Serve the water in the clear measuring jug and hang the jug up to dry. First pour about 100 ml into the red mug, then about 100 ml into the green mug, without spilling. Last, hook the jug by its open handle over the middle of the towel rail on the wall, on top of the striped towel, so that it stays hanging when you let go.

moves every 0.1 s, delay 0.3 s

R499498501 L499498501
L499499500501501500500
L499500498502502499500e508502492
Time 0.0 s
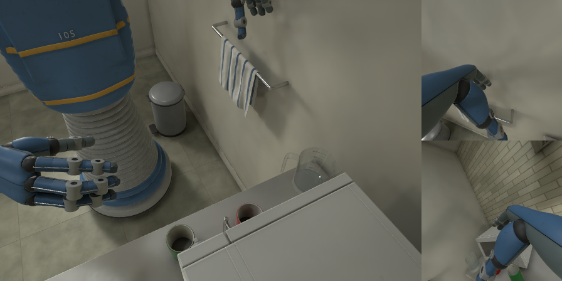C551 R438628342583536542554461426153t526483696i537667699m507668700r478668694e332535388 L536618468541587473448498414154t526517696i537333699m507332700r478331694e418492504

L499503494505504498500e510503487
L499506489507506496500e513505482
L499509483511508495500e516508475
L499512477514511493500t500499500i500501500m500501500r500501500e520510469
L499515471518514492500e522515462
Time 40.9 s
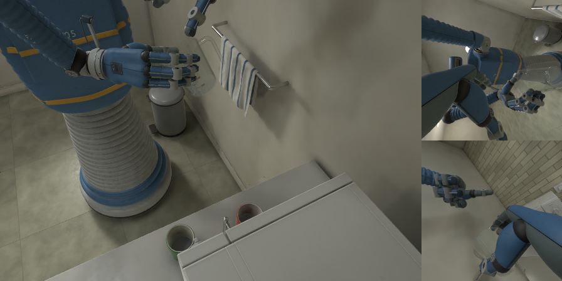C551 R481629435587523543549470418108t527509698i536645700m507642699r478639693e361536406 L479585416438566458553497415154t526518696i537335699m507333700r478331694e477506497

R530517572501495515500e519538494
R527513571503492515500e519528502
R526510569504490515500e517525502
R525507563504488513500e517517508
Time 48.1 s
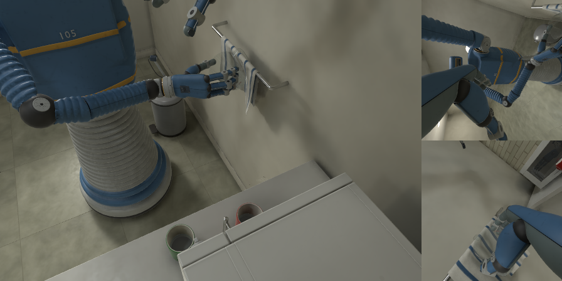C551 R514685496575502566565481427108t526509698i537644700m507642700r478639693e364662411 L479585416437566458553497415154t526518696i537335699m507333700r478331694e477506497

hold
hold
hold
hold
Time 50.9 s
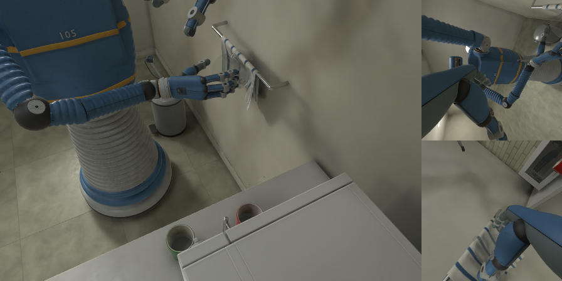C551 R509685491575502566565481426149t527487698i537662700m507662700r478663694e360662406 L479585416437566458553497415154t526518696i537335699m507333700r478331694e477506497

R457498464e460493468
R463497469m500502500r500502500e466492473
R473497478t500499500i500501500m500501500
R482498486
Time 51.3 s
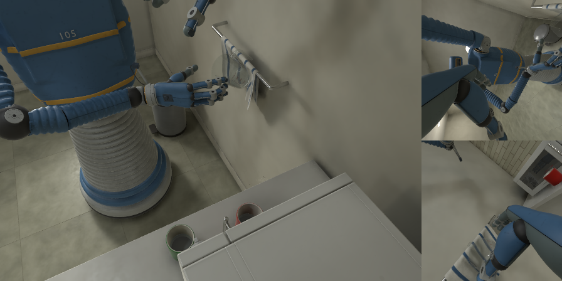C551 R495685479576503565565482426153t526483697i537667699m507667700r478668694e347659395 L479585416437566458553497415154t526518696i537335699m507333700r478331694e478506497

R489498494
hold
R497498500
hold
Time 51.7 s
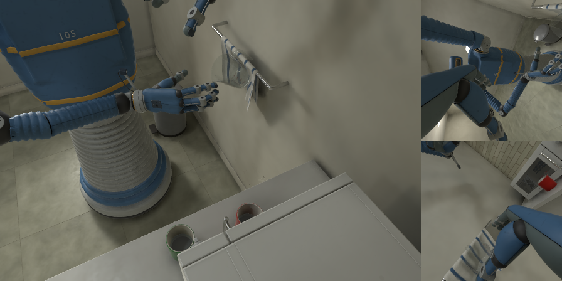C551 R488685473575502566565481426153t526482696i537666699m507668700r478668694e340657389 L479585416437566458553497415154t526518696i537335699m507333700r478331694e478506497

hold
hold
hold
hold
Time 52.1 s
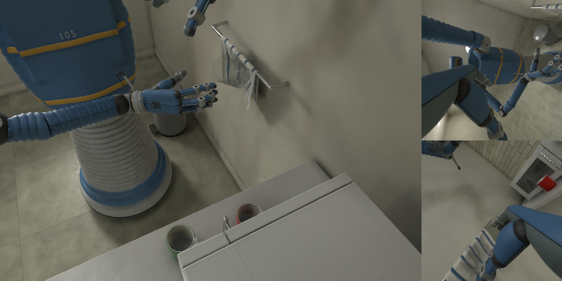C551 R488685473575502566565481427153t526482696i537666699m507668700r478668694e340657389 L479585416437566458553497415154t526518696i537335699m507333700r478331694e478506497

hold
hold
hold
hold
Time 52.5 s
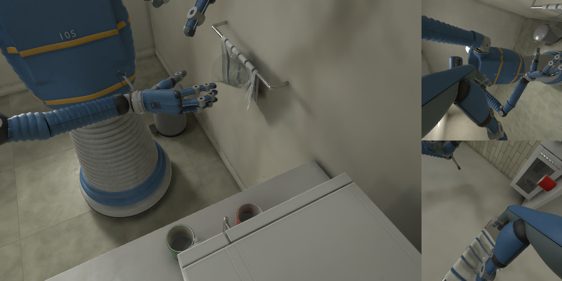C551 R488685473575502566565481427153t526482696i537666699m507668700r478668694e340657389 L479585416437566458553497415154t526518696i537335699m507333700r478331694e478506497

hold
hold
hold
hold
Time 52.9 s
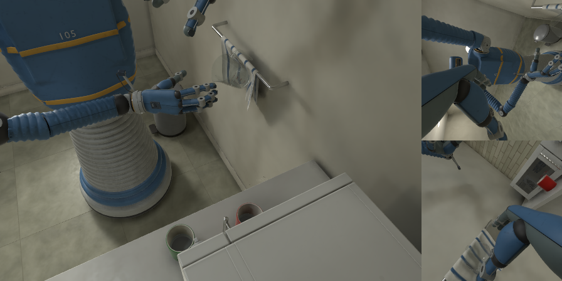C551 R488685473575502566565481427153t526482696i537666699m507668700r478668694e340657389 L479585416437566458553497415154t526518696i537335699m507333700r478331694e478506497

hold
hold
hold
hold
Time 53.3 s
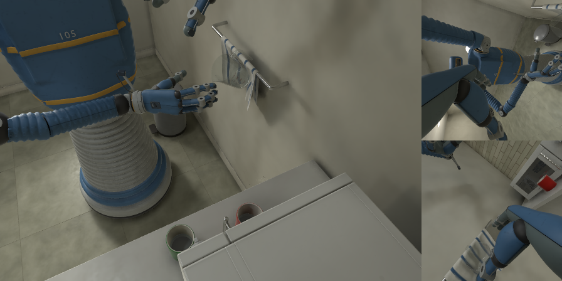C551 R488685473575502566565481427153t526482696i537666699m507668700r478668694e340657389 L479585416437566458553497415154t526518696i537335699m507333700r478331694e478506497

hold
hold
hold
hold
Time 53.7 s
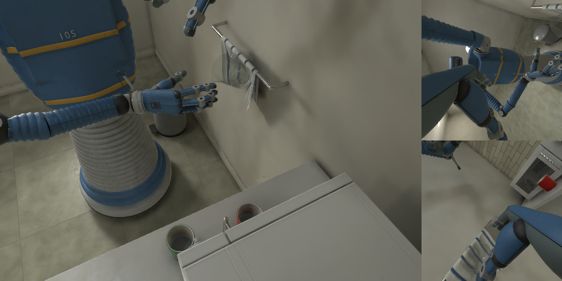C551 R488685473575502566565481427153t526482696i537666699m507668700r478668694e340657389 L479585416437566458553497415154t526518696i537335699m507333700r478331694e478506497

done
